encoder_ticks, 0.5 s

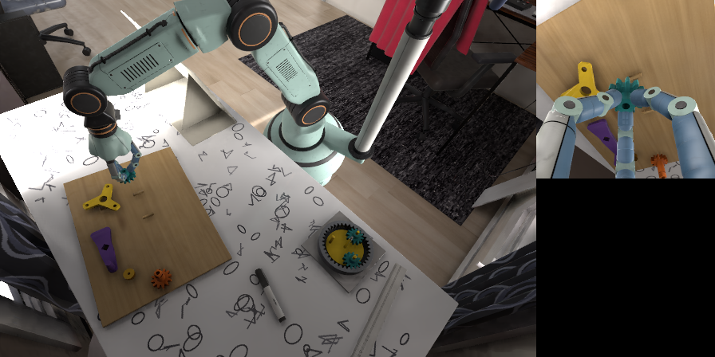R joints 33 19 85 8 64 -137, 460 -277 110, 1 0 -100, -19 98 0, 13, tips 0 -13 146, 12 8 145, -14 8 146. Torso joints 48. Base. Camera 686 252 753, -54 -26 -80, -54 84 9
2427,2266,3016,2144,2776,489,13,0,-13,146,12,8,145,-14,8,146,48,0,0,2048

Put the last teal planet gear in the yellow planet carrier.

2331,2138,3202,2127,2708,573,0,0,1,138,-4,-1,135,5,-4,134,48,0,0,2048
